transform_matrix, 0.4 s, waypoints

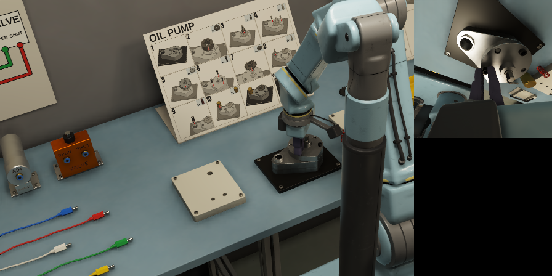R 417 4 74, 0 0 -100, 68 -73 0, 8. Camera -518 540 972, 75 -25 -61, -40 -91 -12
matrix: 0.734 0.679 0.005 0.417 0.679 -0.734 0.004 0.004 0.006 0.000 -1.000 0.074; gripper: 0.008

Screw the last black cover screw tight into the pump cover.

matrix: 0.992 -0.124 -0.006 0.421 -0.124 -0.992 -0.002 0.005 -0.006 0.002 -1.000 0.074; gripper: 0.000
